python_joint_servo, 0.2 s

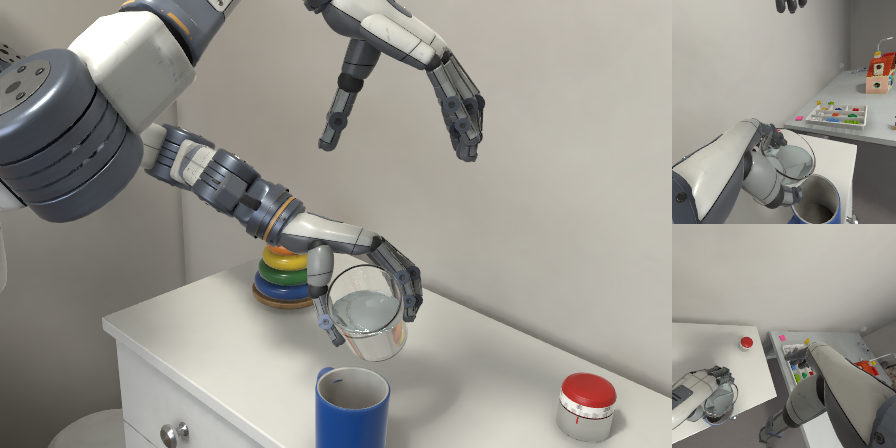R joints 107 25 -68 80 -110 99 -130, 525 -80 1180, 0 0 -100, 100 0 0, 96, tips 15 -12 123, 21 106 124, 4 106 125, -13 107 122, -28 104 102. L joints 55 31 -67 113 12 -64 87, 519 -21 960, 35 -45 -83, -93 -6 -35, 63, tips 15 -7 124, 21 -84 125, 4 -86 125, -12 -87 122, -28 -83 109. Torso joints 556. Camera 459 -736 1383, 2 92 -40, 100 -1 3
right.servo_j([1.876, 0.436, -1.194, 1.402, -1.916, 1.732, -2.264])
right.gripper.move(0.096)
right.move_thumb(0.015, -0.012, 0.123)
right.move_index(0.021, 0.106, 0.124)
right.move_middle(0.004, 0.106, 0.125)
right.move_ring(-0.013, 0.107, 0.122)
right.move_little(-0.028, 0.104, 0.102)
left.servo_j([0.957, 0.548, -1.163, 1.974, 0.217, -1.119, 1.518])
left.gripper.move(0.063)
left.move_thumb(0.015, -0.007, 0.124)
left.move_index(0.021, -0.084, 0.125)
left.move_middle(0.004, -0.086, 0.125)
left.move_ring(-0.012, -0.087, 0.122)
left.move_little(-0.028, -0.083, 0.109)
torso.move(0.556)

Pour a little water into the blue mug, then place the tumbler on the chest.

right.servo_j([1.878, 0.435, -1.193, 1.400, -1.915, 1.734, -2.264])
left.servo_j([0.976, 0.524, -1.243, 1.967, 0.108, -1.188, 1.463])
left.gripper.move(0.048)
left.move_thumb(0.017, -0.040, 0.119)
left.move_index(0.020, -0.065, 0.123)
left.move_middle(0.005, -0.074, 0.123)
left.move_ring(-0.012, -0.082, 0.122)
left.move_little(-0.027, -0.082, 0.110)
torso.move(0.555)
